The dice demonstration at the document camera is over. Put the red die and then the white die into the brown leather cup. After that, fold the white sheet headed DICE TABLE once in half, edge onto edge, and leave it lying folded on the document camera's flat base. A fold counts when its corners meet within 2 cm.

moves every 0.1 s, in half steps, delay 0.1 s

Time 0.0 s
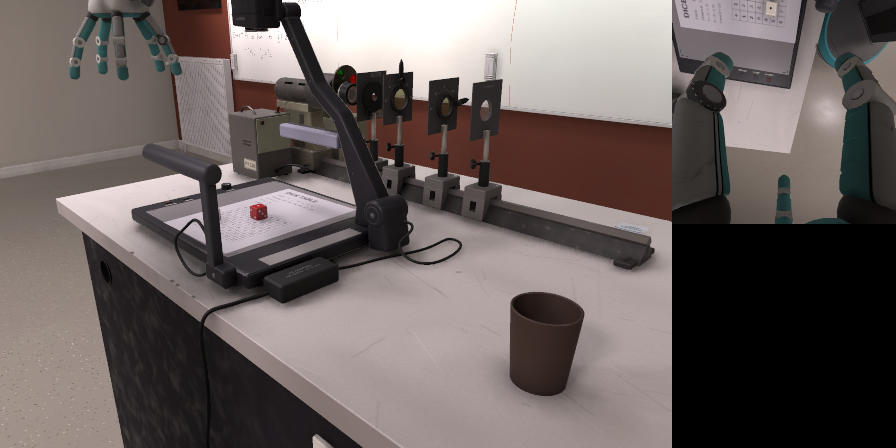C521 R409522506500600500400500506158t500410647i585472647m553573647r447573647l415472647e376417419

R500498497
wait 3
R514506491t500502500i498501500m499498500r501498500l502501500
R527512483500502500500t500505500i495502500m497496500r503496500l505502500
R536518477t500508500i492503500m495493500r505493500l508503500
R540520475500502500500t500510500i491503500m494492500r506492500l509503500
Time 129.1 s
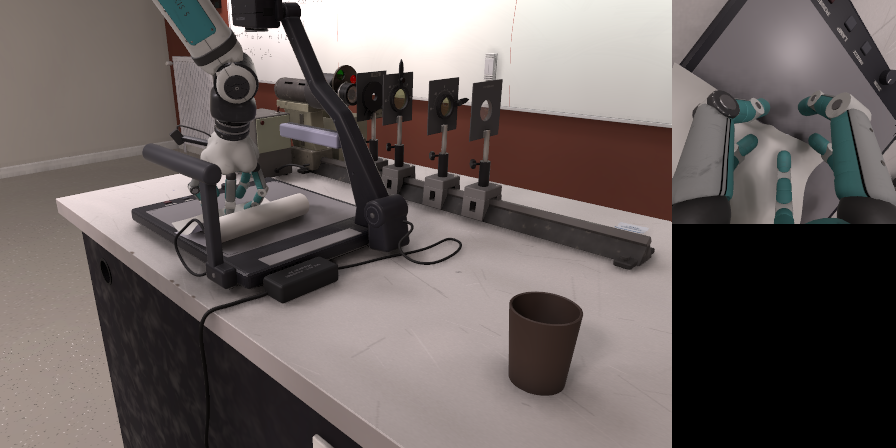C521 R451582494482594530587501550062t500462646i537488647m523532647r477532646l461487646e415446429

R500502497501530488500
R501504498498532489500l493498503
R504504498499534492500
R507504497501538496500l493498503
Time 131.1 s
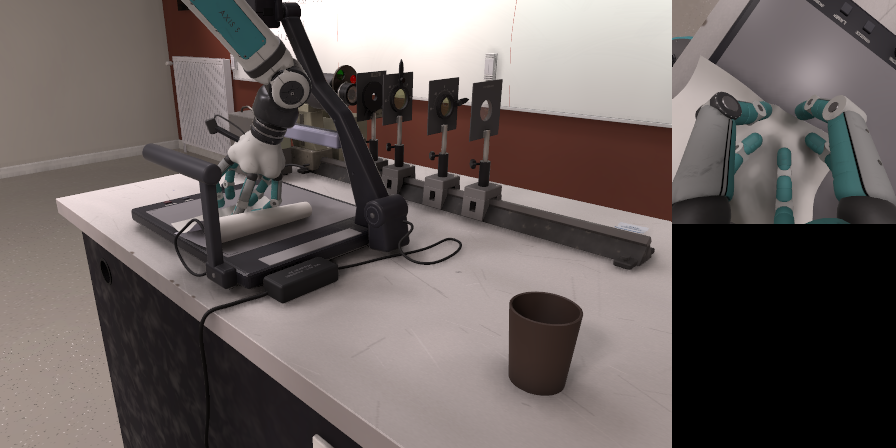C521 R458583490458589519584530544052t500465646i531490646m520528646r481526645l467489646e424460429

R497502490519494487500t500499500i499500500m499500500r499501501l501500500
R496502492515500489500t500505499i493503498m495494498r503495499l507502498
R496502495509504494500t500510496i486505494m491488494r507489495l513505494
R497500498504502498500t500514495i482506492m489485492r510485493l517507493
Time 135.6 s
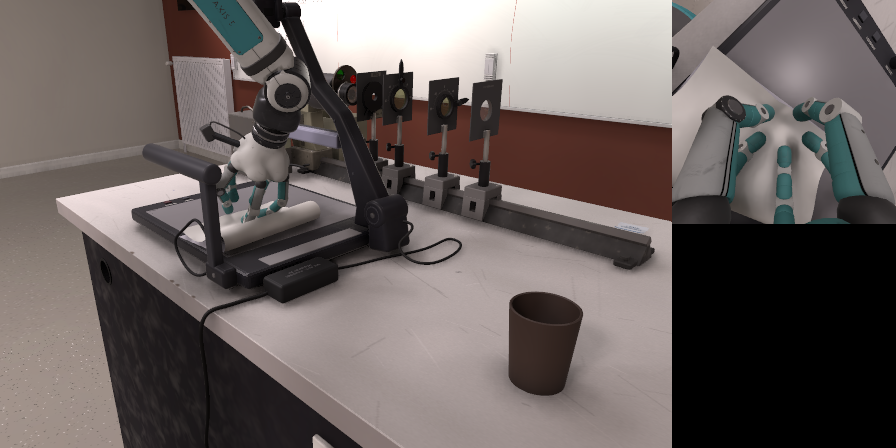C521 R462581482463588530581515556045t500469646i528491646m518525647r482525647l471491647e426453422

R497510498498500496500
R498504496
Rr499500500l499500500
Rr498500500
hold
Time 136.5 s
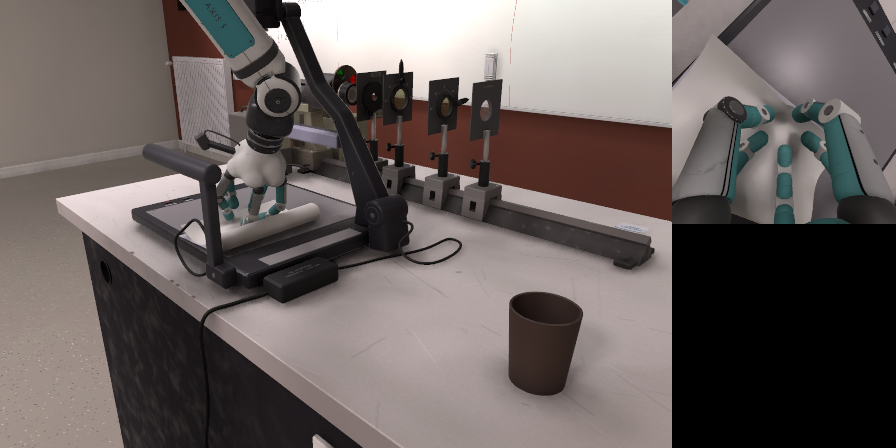C521 R461583481469589533583508556040t500471646i526491646m516522646r484523646l475491645e425452422

R497500490500502493500i487505494m491489494r508488494l513505494
R497500493497500493500t500498503i506498504m503505504r497504504l495499504
R496500495494500491500t500496504i507498506m504506506r496506506l493498506
R496502495488500489500t500497504i505498506m503504506r497504506l495498506
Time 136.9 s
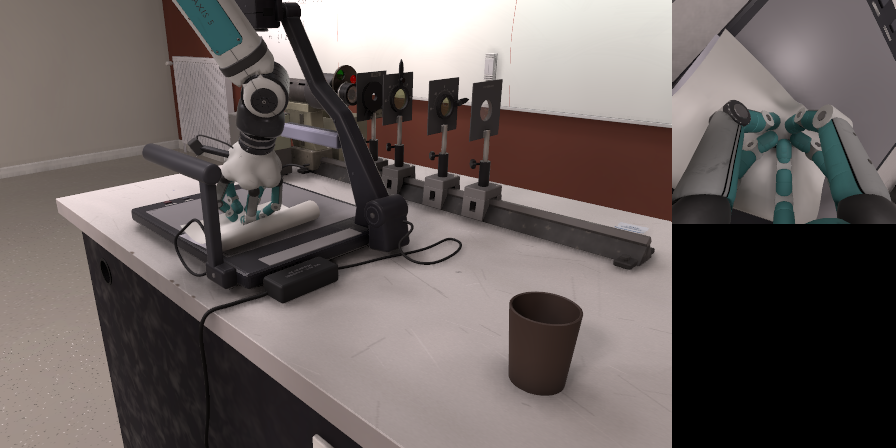C521 R461584479475591533584503555024t500477645i518494643m511515643r489515644l483494643e423449421

R497502498481500489500t500503501i499500502m499499502r501499502l501500502
R493502503473500486500t500505500i497501500
R491504506470500483500t500504498i494502497m496495497r502495497l503501498
R491504506471500482500t500508496i488504494m492489494r506490494l510504495
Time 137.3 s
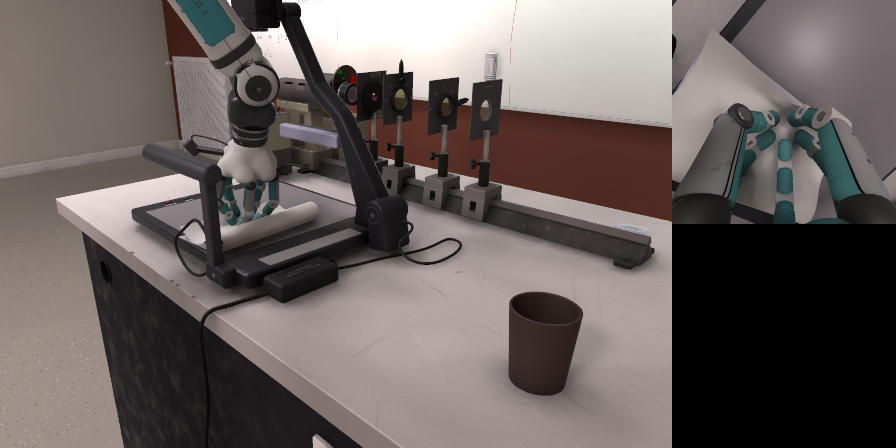C521 R461585479483596521584503554025t500479647i520493647m512517647r490516646l483494646e420447424

R492504504475500480500t500500501i500500501m501500500r498500501l498500501
R495502504479500478500m503503502
R493498503480500476500t500497502r496505503
R490498503480500476500r497504502
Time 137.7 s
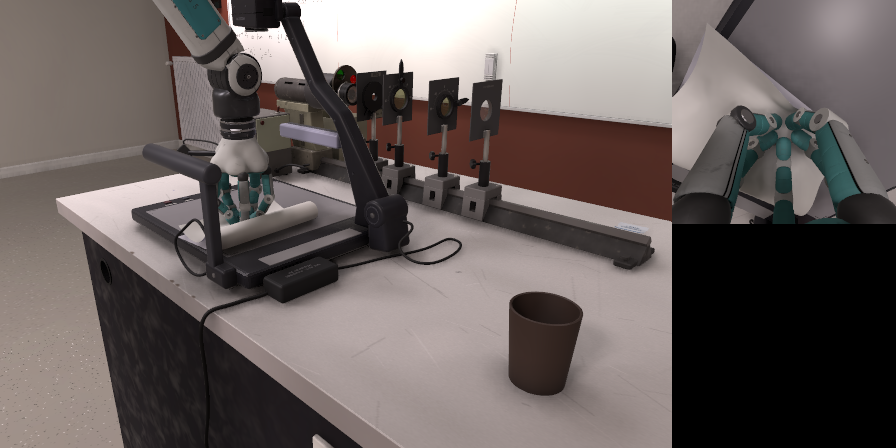C521 R461586480499600500584500554019t500482646i516494646m510514646r490513646l484495646e414447430

R490498503479500475500t500498501r499502501
R490496503479500475500t500498501i504499501
R493496503482500480500
Rt500499500i505499502
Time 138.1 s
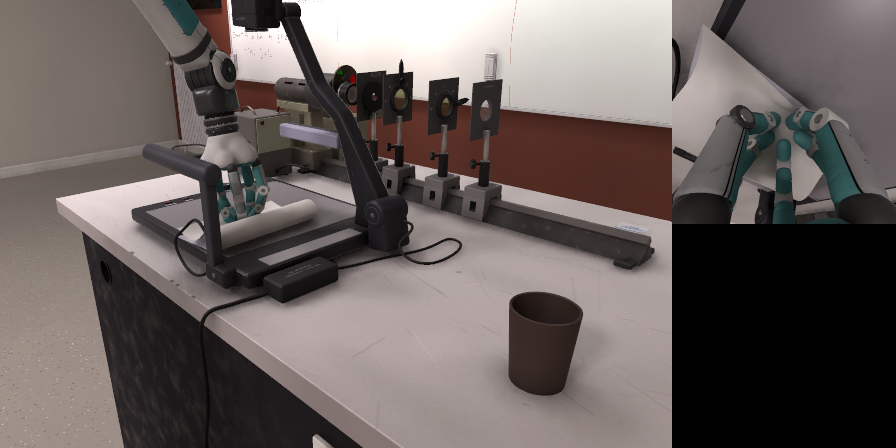C521 R460585481517597485584494554023t500480647i516495646m511515646r488516647l482494647e408447436

Rt500501500i504499502
Rt500501500
Ri504499502
Ri504499502
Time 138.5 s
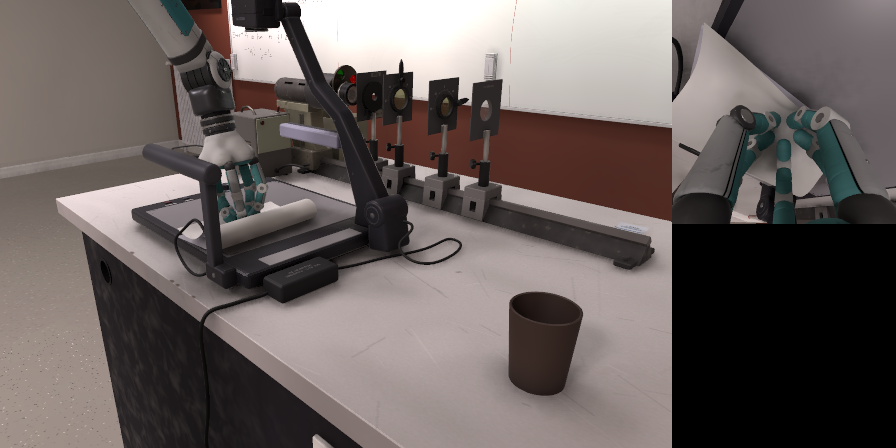C521 R460585481519597483584493554023t500481647i518494646m512515646r488516647l482494647e407448437

R498500499498500496500t500497500i507498502m502503500r499502500l497499500
R500498497494502488500i508497502
R498496496489502485500t500497500i509497502
R497496498487502483500t500497500i510497502m502503500r498503500l497499500
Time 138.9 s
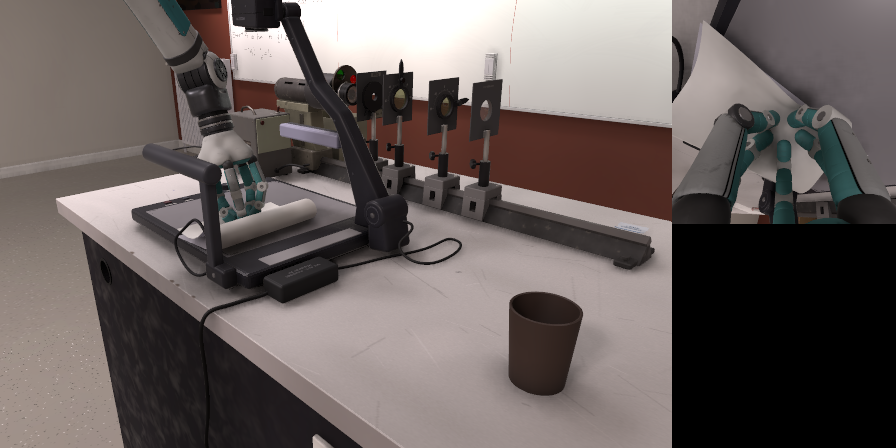C521 R460584481524595480584490554028t500478647i520493646m513517646r488517647l479494646e406448438

R500496497491502486500i509497502
R502498494496502492500t500495500i511496502m503504500r497504500l495498500
R503498492500504497500t500498500i509498502m501502500r498502500l497499500
R503498492t500495500i512497502m503504500r497504500l495498500
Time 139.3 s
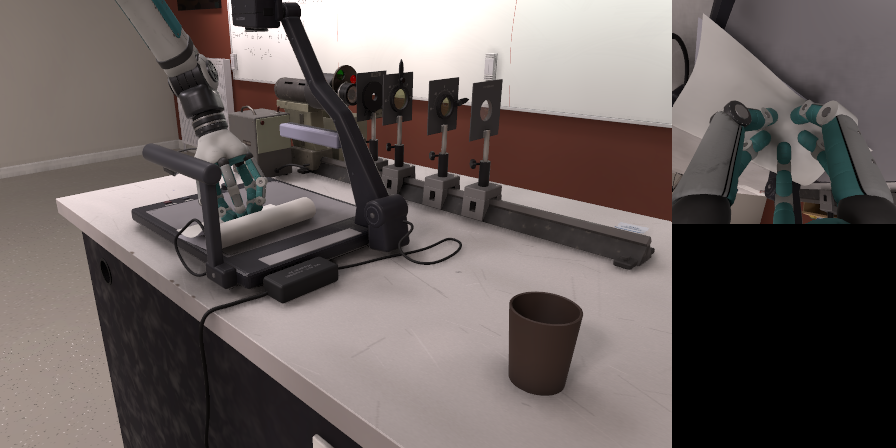C521 R460583480531592475584487553034t500475647i525492646m515520646r486520647l477493646e404449440

R503498492501502498500t500498500i509497502m501502500r498502500l497499500
R503498492501502498500t500495500i511496502m503504501r497505500l495498501
R503498492500504500500t500498500i508497502m501502500r498502500l498499500
R503500492500504500500t500495500i510497501m503504500r497504500l495498500
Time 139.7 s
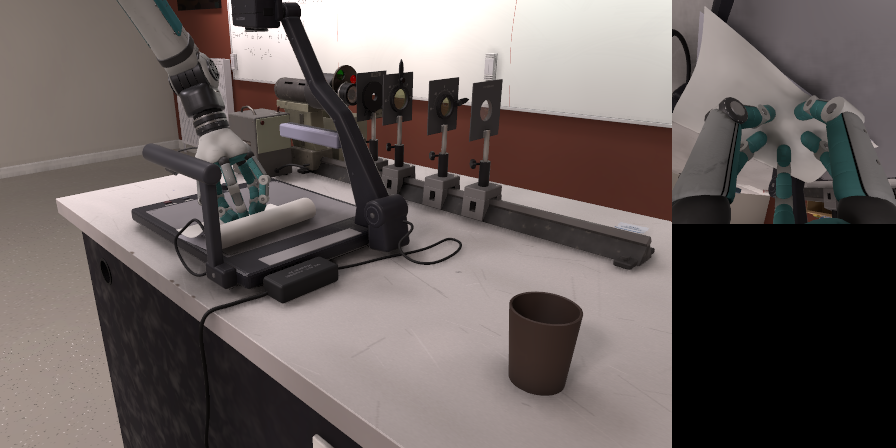C521 R461583479531592475585486551044t500470647i531490646m517524647r483524647l472491647e404448440

R503500492t500498500i507497502m502502500r499502500l498499500
R503498492t500495500i510497501m503505500r497504500l495499500
R505498494t500498500i507497502m502502500r499502500l498499500
R506500492t500495500i510496501m503504500r497504500l495499500
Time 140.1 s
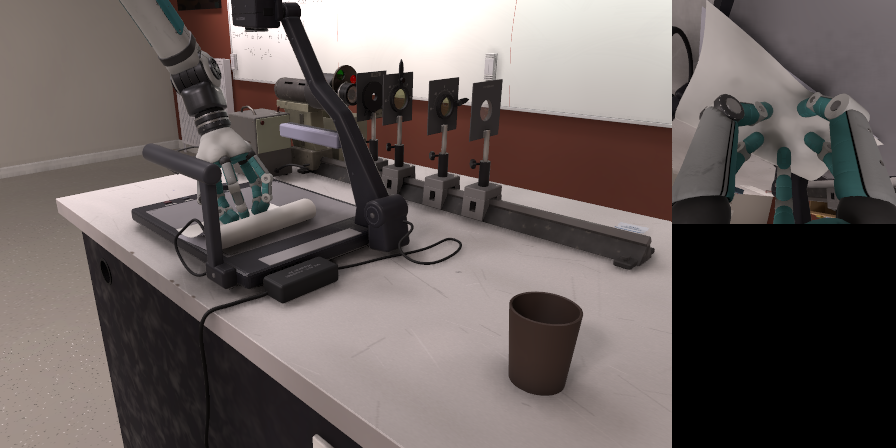C521 R462582478531592474585486550052t500466647i536489647m520528647r480527647l468489647e404448439

R504500491t500498500i507497501m501502500r498502500l497499500
R504498491t500495500i509497501m503504500r497504500l495498500
R505498494t500498500i506498501m501502500r498502500l498499500
R505500494t500495500i508497501m503504500r497504500l495499500
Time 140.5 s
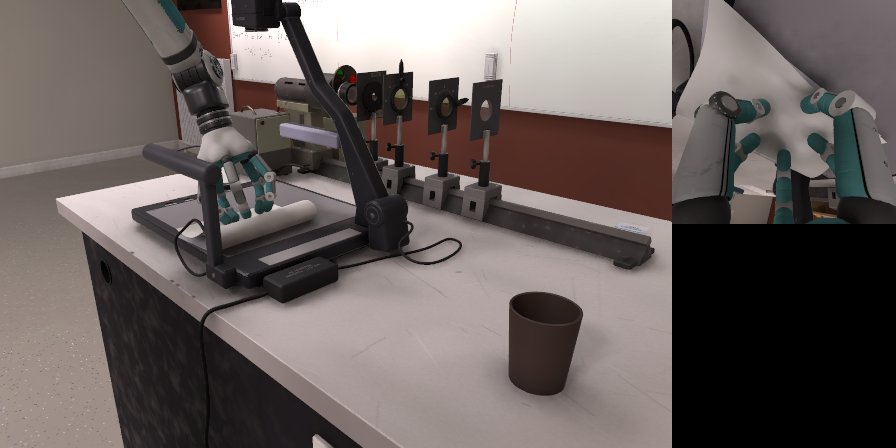C521 R463581477531592474585486550061t500461647i541487646m523531647r477531647l463488647e405447438

R503500492t500498500i505498501m502502500r499502500l498499500
R504498491t500495500i508497501m503504500r497504500l495499500
R506498492t500498500i505498501m501502500r499502500l498499500
R505498494t500495500i507497501m503504500r497504500l495498500
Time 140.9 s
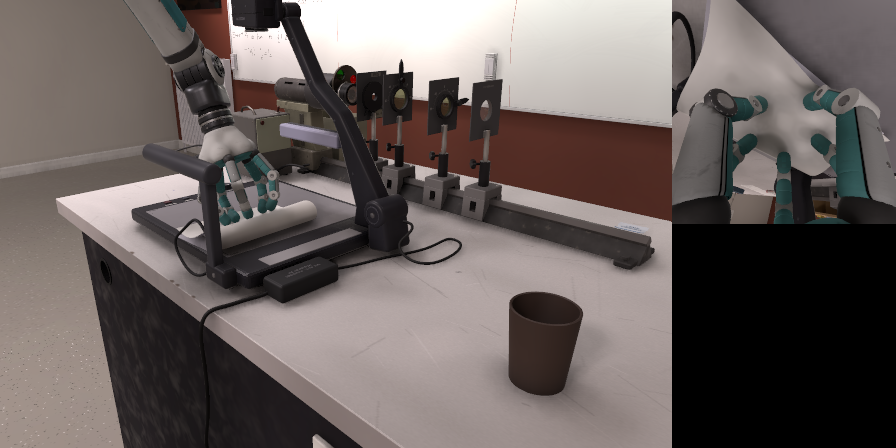C521 R464581476531592474585486550070t500457647i545486647m525534647r475534647l460487647e405447438

R506502492502500504500t500498500i504498501m501502500r499502500l498499500
R508506489509500511500t500495500i506498500m503504500r497504500l495499500
R511510485516500519500t500498500i504499501m501502500r498502500l498500500
R511512485516500522500t500495500i507498500m503504500r497504500l495499500
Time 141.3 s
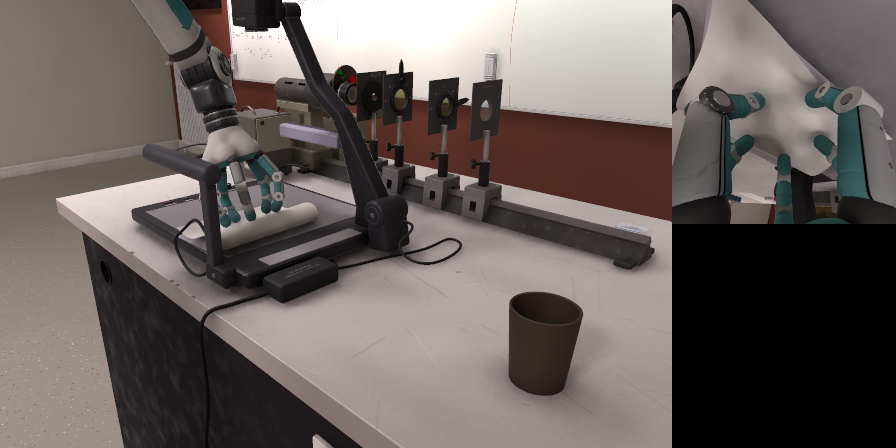C521 R465581475525594479586488549078t500453647i548485647m527538647r473538647l456486647e407446436

R512514487516500522500t500498500i504498501m501502500r499502500l498499500
R511516488518500520500t500495500i506497500m503504500r497504500l495498500
R511516488518500520500t500498500i503498501m502502500r498502500l497499500
R509518487516500522500t500495500i506498501m503504500r497505500l495498500
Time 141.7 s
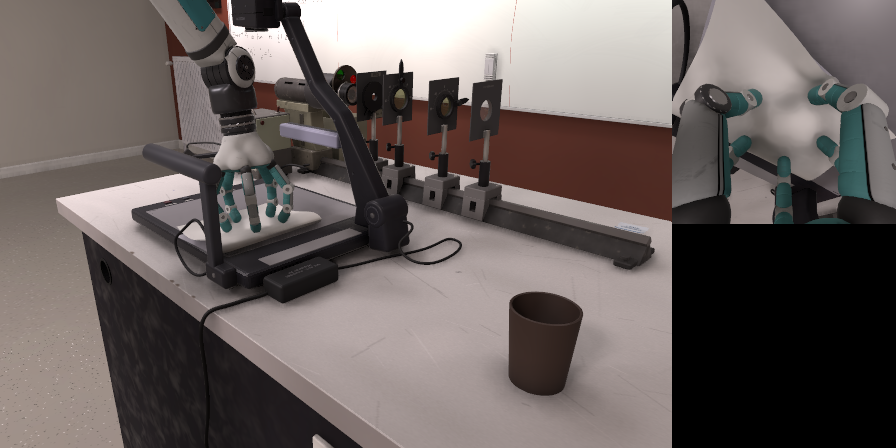C521 R467584473509599492588496548086t500449647i551483646m530541647r470541647l452484647e413446431

R507514490513500517500t500493500i509497501m504506500r496506500l493498500
R503510492507500507500t500493500i509497500m504506500r496506500l493498500
Ri508497500m504505500r496505500l493498500
Ri506498500m503505500r496506500l492498500
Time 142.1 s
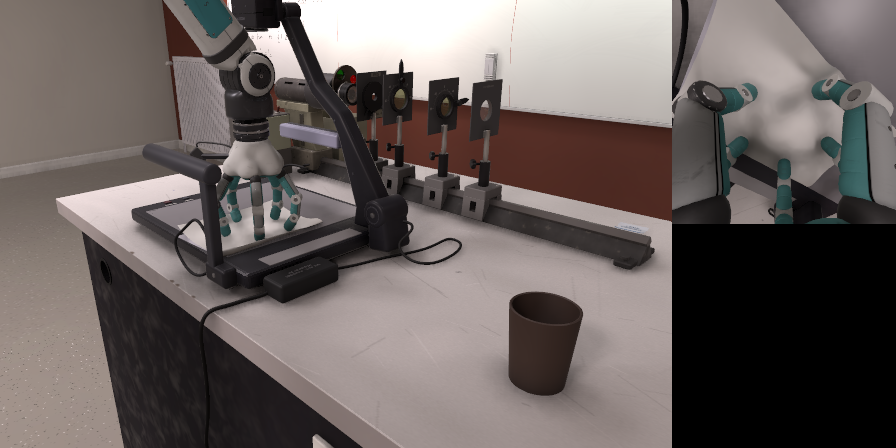C521 R468585472500600500588500548097t500442647i558481647m533546647r468544646l449483646e417447427

Ri504499500m503504500r496506500l492497500
Ri504499500r496506500l491497500
Ri503499500r496505500l491496500
R497504498i503500500l490496500
R498498496i502500500r497504500l489496500
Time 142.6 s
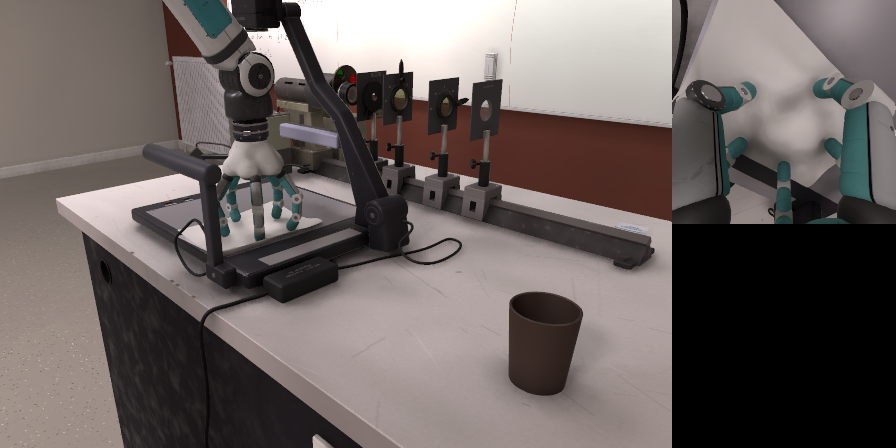C521 R468585472500600500588500548103t500441647i559480647m535549647r465548646l447483646e417447427

R498492496l489496500
R500482497i499501500m501500500r500501500
R498474499i497501500m499499500r502498500l499499500
R498472499m499498500l505501500
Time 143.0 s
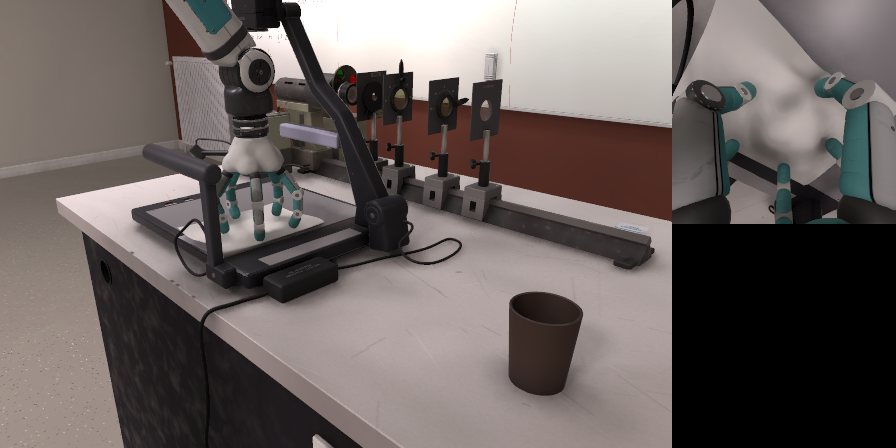C521 R468584472500600500588500548107t500441647i560480647m536550647r463551646l437480646e417446426

R498474499l506502500
hold
R498494499r501499500
Ri499500500
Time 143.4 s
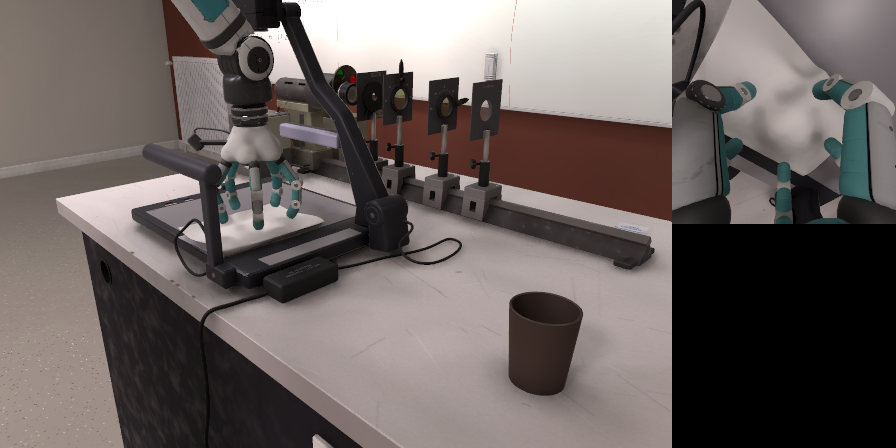C521 R468579472500600500588500548104t500441647i557481647m535548647r465549646l442481646e415443425

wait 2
R492506501500502500500
R486514505500504500500
R488520503
R493520500
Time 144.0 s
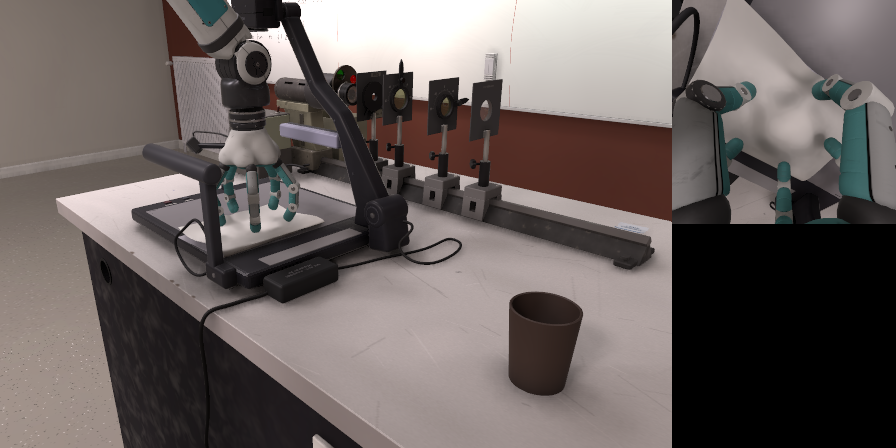C521 R467582473500600500589500546104t500441647i557481647m535548647r465548646l443481646e415444426

R497520498
R498516499
R498508506
R498502513
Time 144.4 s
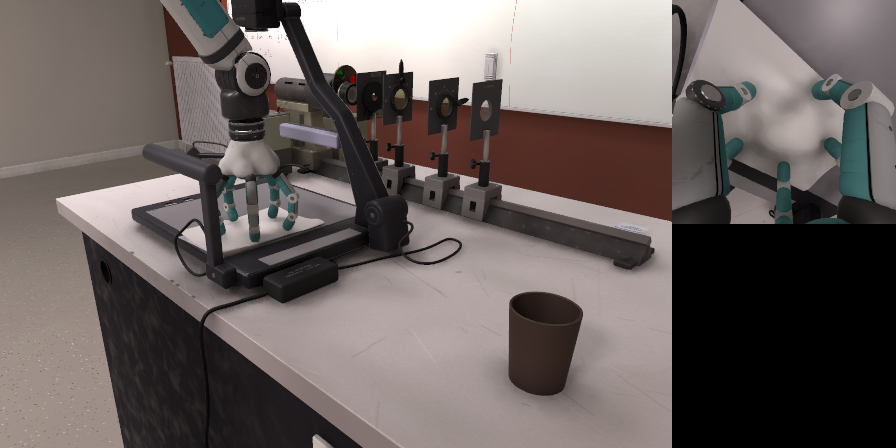C521 R466585473500600500589500546103t500441647i557481647m535548646r465548646l443481646e416447428

R496502522i500501500
R496502529l501501500
R497502532
R496502529m500501500l502501501
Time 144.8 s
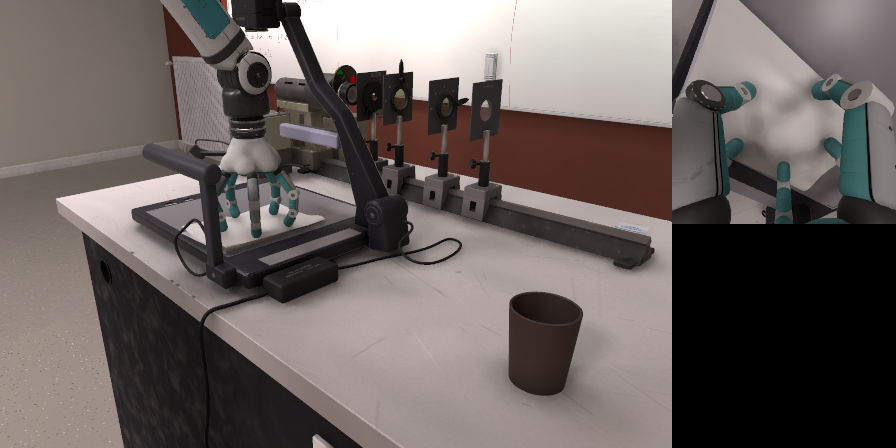C521 R466585479500600500589500546103t500441647i557481646m535548646r465548646l443481646e416448430

R497502525i500501500r501500501
R498502520
R496502512
hold
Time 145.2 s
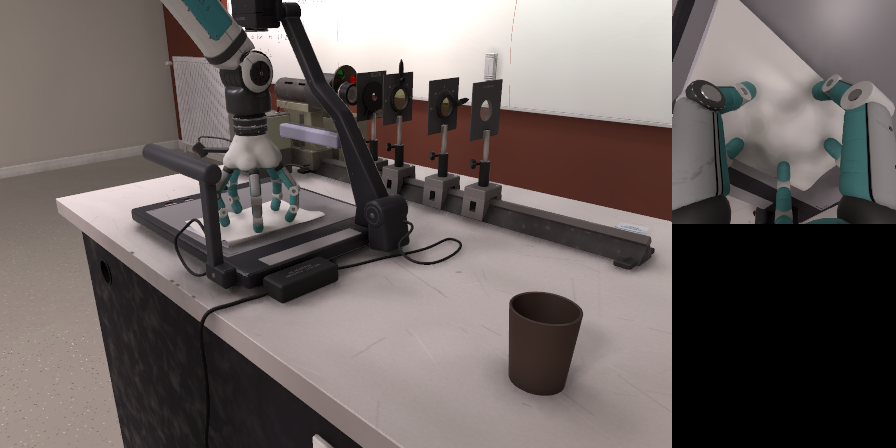C521 R466585484500600500589500546104t500441647i557482646m535548646r464548647l443482647e415451432

hold
hold
R498490496r502500500
R498472496l502500500
R498448496r500500499l501500499
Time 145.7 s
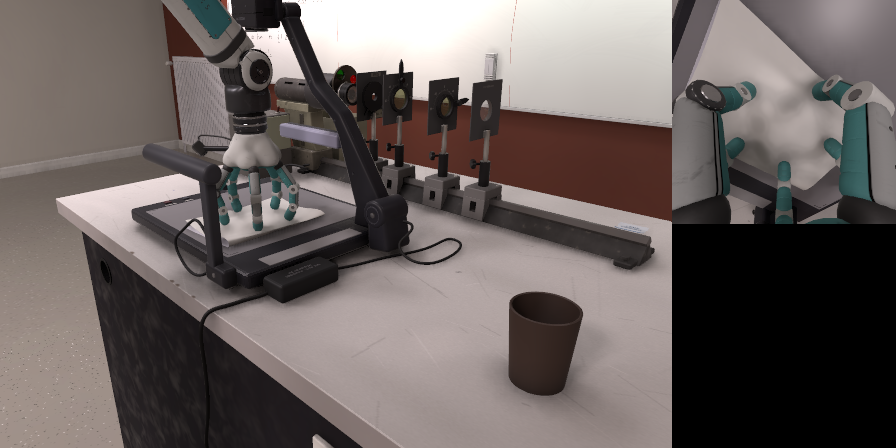C521 R466584485500600500589500546103t500441647i557482646m535549646r466549647l444482647e415451433

R499430494t500498499i502499500m501501500r498501499l498499499
R502422487t500495500i505498500m503504500r496504500l494498500
R505420479t500491500i508497500m505507500r494507500l491497500
R506420475t500490500i510497500m507509500r493509500l489497500
